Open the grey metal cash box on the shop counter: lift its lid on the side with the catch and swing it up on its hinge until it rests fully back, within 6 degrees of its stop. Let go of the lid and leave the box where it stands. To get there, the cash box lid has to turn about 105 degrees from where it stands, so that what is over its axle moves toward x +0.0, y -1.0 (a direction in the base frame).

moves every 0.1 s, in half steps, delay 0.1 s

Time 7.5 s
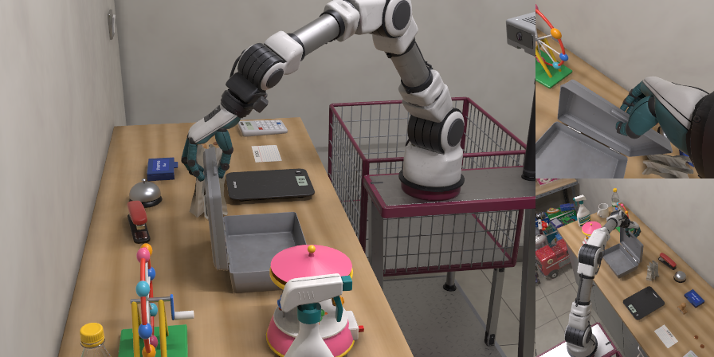C524 R466643583505600501401505489022t516530623i521566624m504568624r488567622e562577655

R466504499502500486500t500504499r500497499
R474504500500500490500t500505499m500498500r500497499
R481502502501500494500i500496499m500497499
R491500502500500497500t500505499i500495499
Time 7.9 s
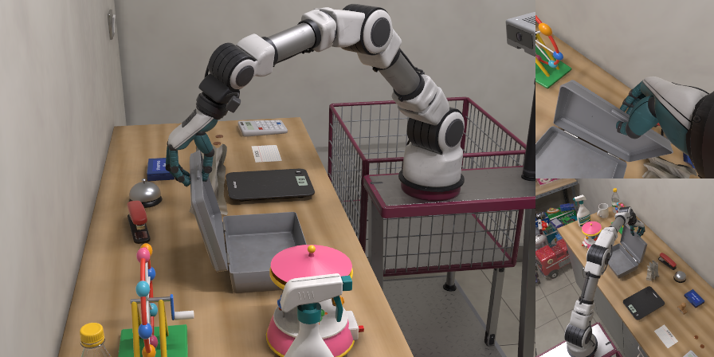C524 R459645582515599502402515489020t516531623i521565624m504565625r487565622e551586652

Rt500506499m500498500
hold
Ri500497500
Rt500505499
R502492503t500502500i500499500r500499500
R504486502t500499500i500501500m500501500r500501500
R502470503t500497500i500503500m500504500r500504500
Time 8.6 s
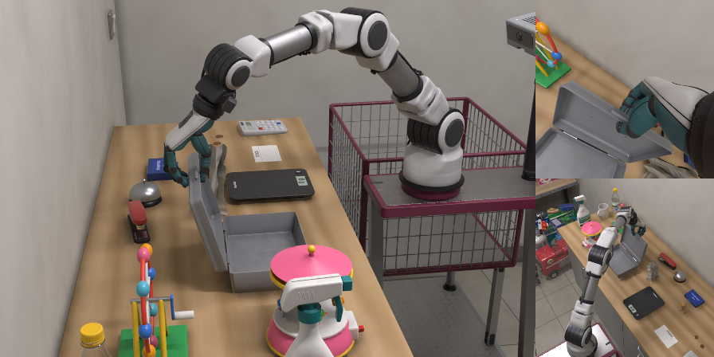C524 R458645582515599502402515489019t516529623i521563625m504564625r487564622e549587651

R500450503t500496500i500505500m500506500r500506500
R500432503t500484500i500518500m500518500r500516500
R502422503i500516500m500515500r500513500
R516422505500500503500t500488500m500511500r500512500
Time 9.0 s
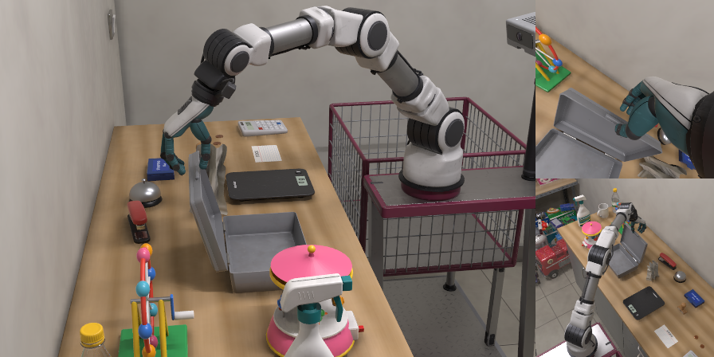C524 R458636582515599502402515489034t516522624i521571625m504572625r487572622e549588651

R532430505
R541444506500500503500e521476514
R538462506
R522482506
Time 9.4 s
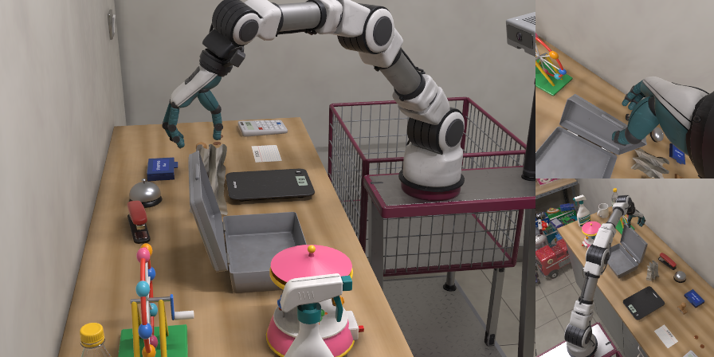C524 R463622583513599502402514489057t515510624i521582625m504583625r487583622e552584653

hold
R502496503
hold
hold
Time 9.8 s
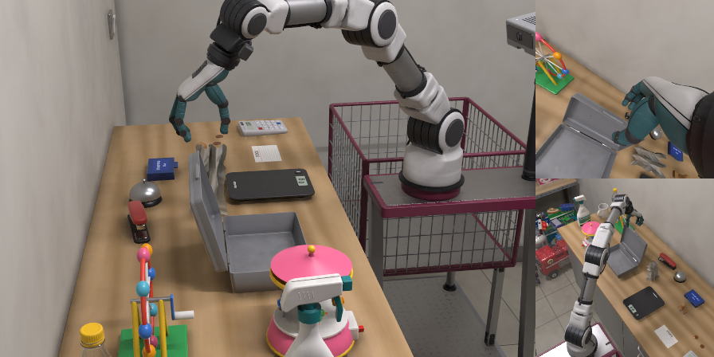C524 R466620583513599502402513489057t515510624i521582625m504583625r487583622e554582654

hold
hold
hold
hold
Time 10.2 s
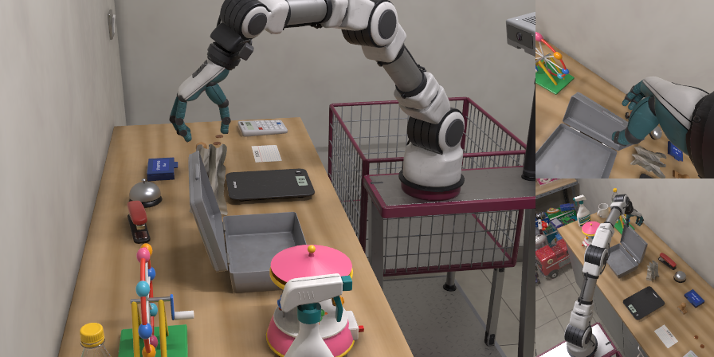C524 R466620583513599502402514489057t515510624i521582625m504583625r487583622e554582654

hold
hold
hold
hold
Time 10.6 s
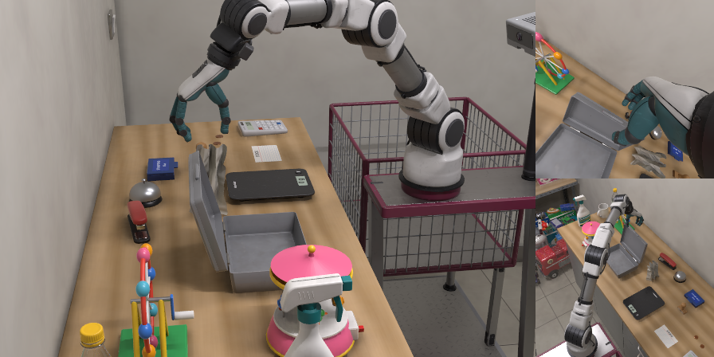C524 R466620583513599502402514489057t515510624i521582625m504583625r487583622e554582654

done
